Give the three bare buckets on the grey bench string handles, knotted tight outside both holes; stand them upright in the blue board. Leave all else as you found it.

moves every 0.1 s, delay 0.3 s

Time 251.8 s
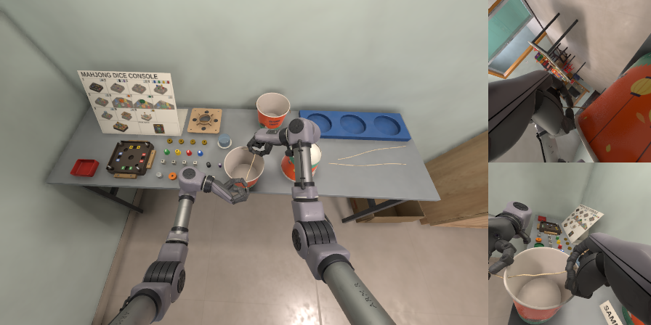C562 R505657347462591484419475552000t513542608i521548609m505545562r488543556l472540551e540630265 L499664315593498538464469588000t515462608i521447610m505457574r489460566l473463560e440647241 E500562

Lt500495500i500505498
Lt500495499
Lt500494499
Lt501497498l500500499
Lt501494496i499507495m500500497r500500498l500500498
Lt502491494i499510493r500500497l500500497
Lm500500497
Lm500500497r500500497l500500497
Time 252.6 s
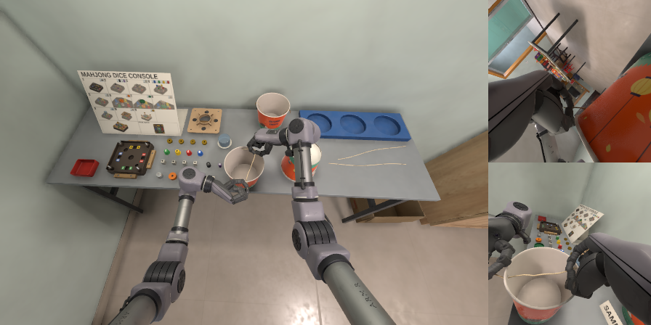C562 R505657347462591484419475552000t513542608i521548609m505545562r488543556l472540551e540630265 L499664315593498538464469588000t515459610i521451610m505457574r489460566l473463560e440647241 E500562

Lm500500497r500500497
Lm500500497l500500498
Lm500500497r500500497l500500498
Lm500500497l500499498
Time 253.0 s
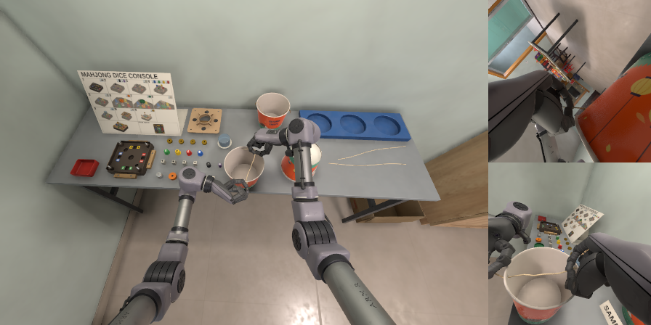C562 R505657347462591484419475552000t513542608i521548609m505545562r488543556l472540551e540630265 L499664315593498538464469588000t514458608i521452609m505457571r489460563l473463557e440647241 E500562

Lm500500497r500499497l500499498
Lm500500497l500499498
L500500500502501500500r500499498
L499501500506502500500m500499498r500499498l500499499
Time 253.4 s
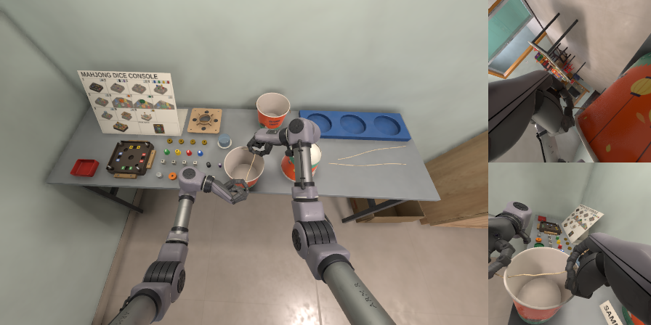C562 R505657347462591484419475552000t513542608i521548609m505545562r488543556l472540551e540630265 L499664315593498538464469588000t514458608i521452609m505457567r489460559l473463554e440647241 E500562

L499503499513504500500r500499499l500499499
L498505498520506500500m500499499r500499499
L497506498525507500500l500499499
L497507499528509500500r500499500
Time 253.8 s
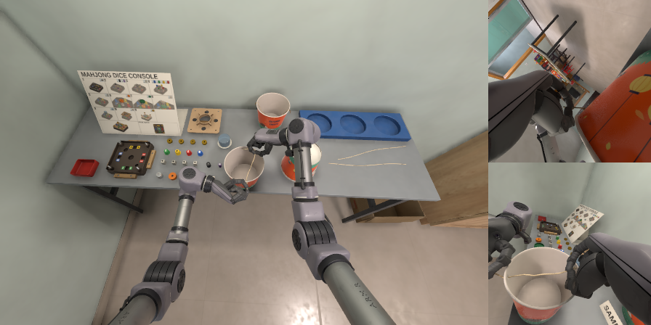C562 R505657347462591484419475552000t513542608i521548609m505545562r488543556l472540551e540630265 L499664315593497536465465587000t514458608i521452609m505456564r488459557l473461552e440647241 E500562

L497508499529510500500
L497508500529511500500
L497508500530512500500
L498507501529512499500
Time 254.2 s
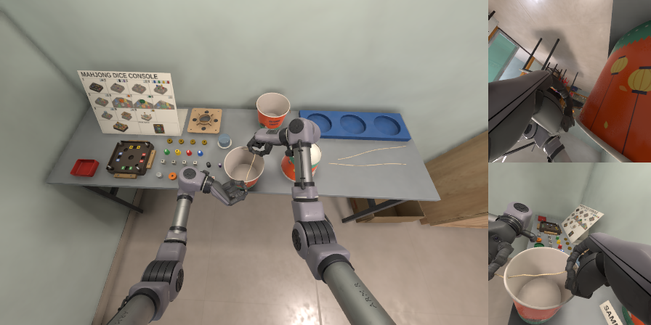C562 R505657347462591484419475552000t513542608i521548609m505545562r488543556l472540551e540630265 L498666313597485521475434570000t514458608i521452609m505455563r488457556l472460551e438646242 E500562

L498507502527512499500
L498507502526512500500
L498506500521510500500
L498504498514507500500
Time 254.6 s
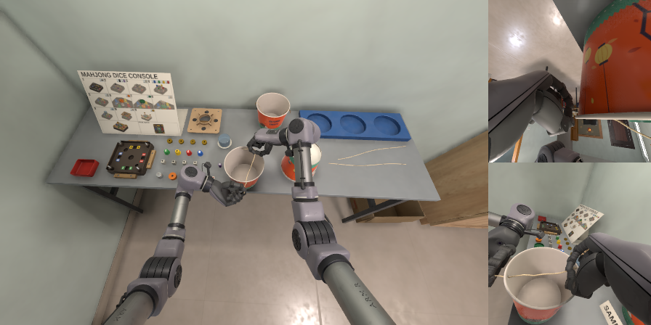C562 R505657347462591484419475552000t513542608i521548609m505545562r488543556l472540551e540630265 L497670312598480495483410539000t514458608i521452609m505455563r488457556l472460551e437645245 E500562

L498503498508504500500
L498502498
hold
L500501499
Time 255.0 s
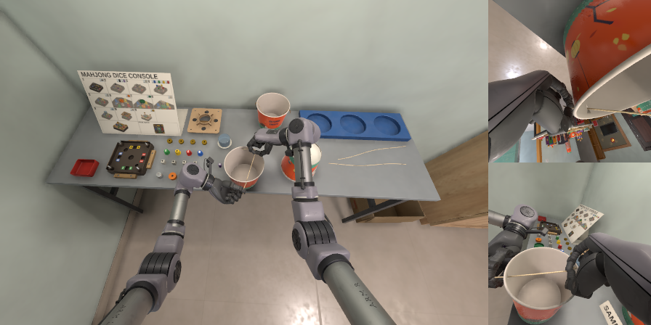C562 R505657347462591484419475552000t513542608i521548609m505545562r488543556l472540551e540630265 L496672312596483478486402517000t514458608i521452609m505455563r488457556l472460551e437644246 E500562

hold
hold
hold
L500500499
L499500498
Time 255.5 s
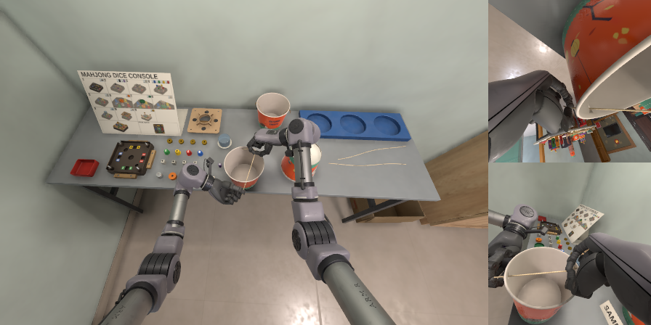C562 R505658347462591484419475552000t513542608i521548609m505545562r488543556l472540551e540630265 L496672311596483477487402515000t514458608i521452609m505455563r488457556l472460551e437645246 E500562

L499501498
L499502498
L499502498
hold
hold
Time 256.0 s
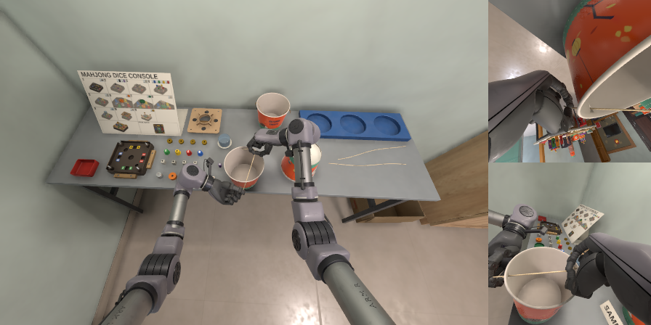C562 R505658347462591484419475552000t513542608i521548609m505545562r488543556l472540551e540630265 L496672311596483477486402514000t514458608i521452609m505455563r488457556l472460551e437645246 E500562

hold
R500500500
R500500499
R499501497
R498502495
R498502495
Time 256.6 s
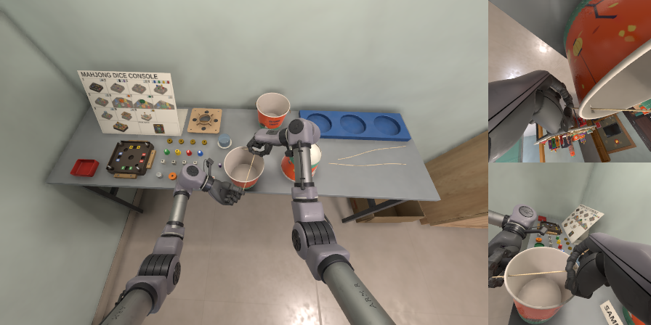C562 R505658347462591484419475552000t513542608i521548609m505545562r488543556l472540551e540630265 L496673311596483477487402515000t514458608i521452609m505455563r488457556l472460551e437645245 E500562

R499502496 Li499508494
Lt503496497i500503496m500500502r500501502l500501502
R500501499 Lt502503499i500495499m500501506r500501505l501502505
Lt502509501i501489501m500503509r500503509l500501506
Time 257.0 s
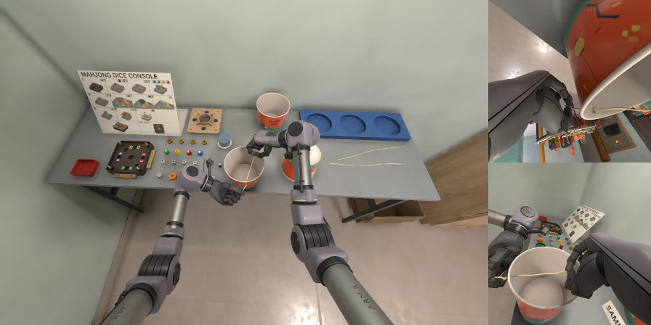C562 R504658345462591484419475552000t513542608i521548609m505545562r488543556l472540551e539631263 L495673310596483477487402515000t514458608i521452609m505455563r488457556l472460551e437645245 E500562

Lt502510502i501488502m500501508l500500506
Lt501509501i501490501m500500506r500501505l500501505
Lt500503500i500496500l500501503
Li500500499
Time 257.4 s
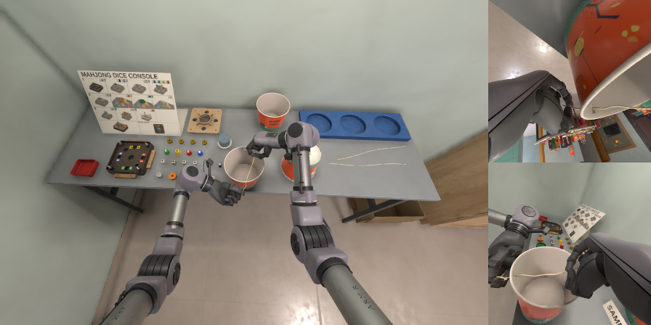C562 R504659345462591484419475552000t513542608i521548609m505545562r488543556l472540551e539632263 L495673310596483477486402515000t515463608i522445609m505458570r489459563l473462556e437645245 E500562

Lt500499500i500501500
Li500501500
hold
hold
R499501500
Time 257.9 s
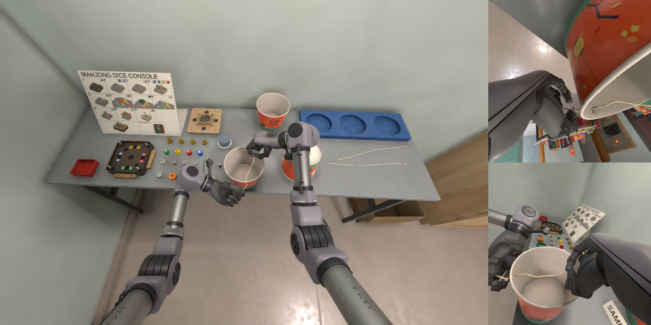C562 R504659345462591484419475552000t513542608i521548609m505545562r488543556l472540551e539632263 L495673310596483477486402515004t516468608i522440609m505457574r489460566l473462560e437645245 E500562

R497504499500499499500 L497501499
R494508499499498497500 L493501499499499500500
R490512499498496495500 L488499498496495500500
R488515498498495493500 L485496497491489500500
R489515497498496494500 L486492495484480500500
R492514496498497495500 L489489494479473500500
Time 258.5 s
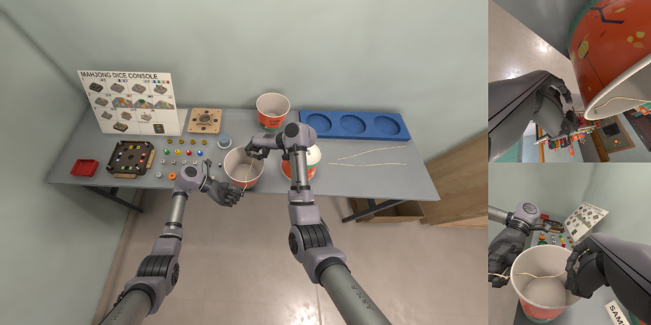C562 R502661344464592482417478551000t513542608i521548609m505545562r488543556l472540551e537631263 L494673310596483478486402516004t516467608i522440609m505457574r489460566l473462560e436645245 E500562

R494512496499498496500 L493486493476470500500
R495511497499498497500 L494484493474468500500
R495510497499499497500 L494484494475469499500
R495509497499499497500 L495485495477472499500
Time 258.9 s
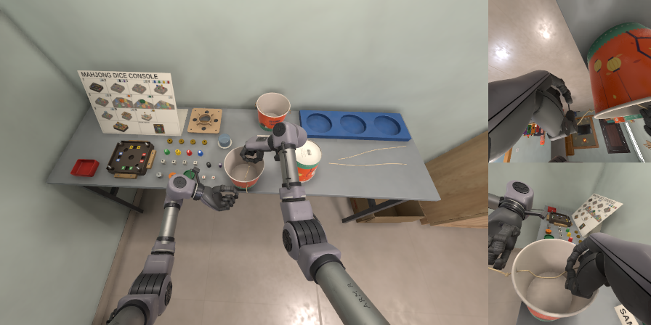C562 R498668343474594477412487546000t513542608i521548609m505545562r488543556l472540551e532628265 L488668310597484520477410537004t516467608i522440609m505457574r489460566l473462560e431651228 E500562

R496507497499499498500 L496488496483479499500
R498504499500499499500 L497492498488486499500
Rt503503498i500498497m500500503r500499502l500499502 L498495499491491499500
Rt502496499i500506499m500499506r500499505l500499504 L497494500491492498500
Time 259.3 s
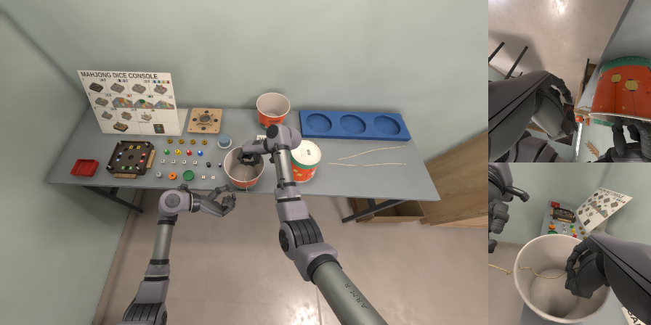C562 R496672341478594475411491545000t513542608i521548609m505545562r488543556l472540551e530628265 L485663309581497559460424551004t516467608i522440609m505457574r489460566l473462560e430653214 E500562

R500500500t502491500i501512500m500499510r500498509l501498508 L494490501486489497500
Rt502489501i501512501m500499509r500498508 L491486501481485496500
Rt501491501i501509501r500499505 L490484501478483495500
Rt500497501i500503501r500500502l500500502 L490485501478483495500
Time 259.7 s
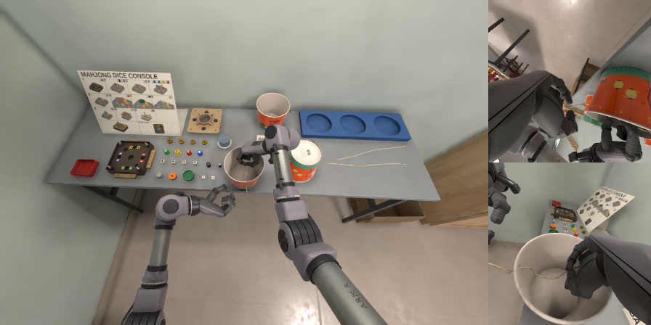C562 R496672341478594475411491544000t515539608i521554608m505544568r488541560l473539555e530628265 L483660309571505570450434556004t516467608i522440609m505457574r489460566l473462560e429653212 E500562

Rr500500501 L493488502483487496500
Rt500501500i500499500 L495492502488491497500
R500498500 L497494501491493497500
R501496501 L498493502491492497500
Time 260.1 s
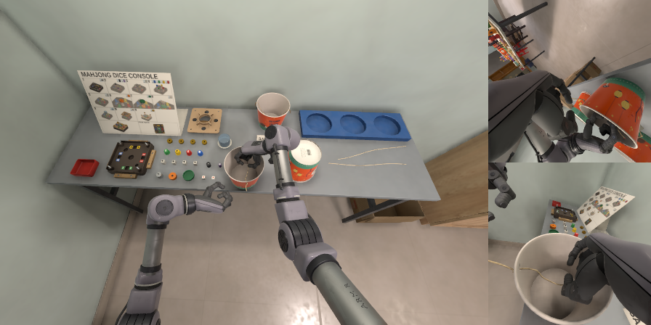C562 R496672341478594475411491544006t515531609i522562610m505543574r489540566l473538560e530628265 L479654310554524581433455559004t516467608i522440609m505457574r489460566l473462560e426653213 E500562

R501493502 L497489504485486495500
R502489503 L495484506479480493500
R503486502 L493481507475476492500
R505485502 L493481508474475492500
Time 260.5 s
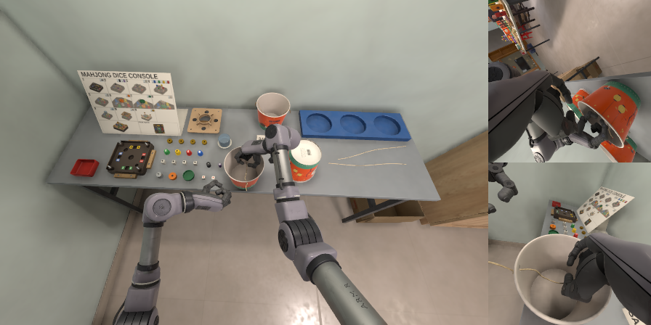C562 R497671342478594475411491545005t516532609i522561609m505543574r489540566l473538560e530627266 L477652311544536583422468555004t516467608i522440609m505457574r489460566l473462560e425652215 E500562

R511483501501499501500 L495484508476478492500
R518479500502498502500 L496487507480481492500
R524476498503497503500 L497490505484484493500
R527475498503497504500 L498494504487487495500
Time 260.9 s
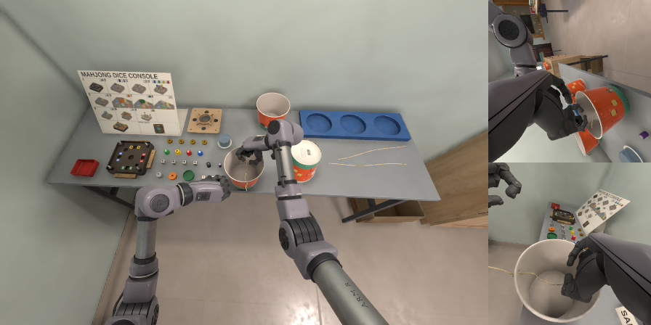C562 R499664343478594476411490544005t516532609i522561609m505543574r489540566l473538560e531627266 L473645314522561576405494532004t516467608i522440609m505457574r489460566l473462560e424651222 E500562

R529474498503497504500 L499494505488488495500
R530473498504497504500 L499494506489488495500
R528475498504497504500 L498494505489488495500
R525478498503497503500 L498495504490489496500
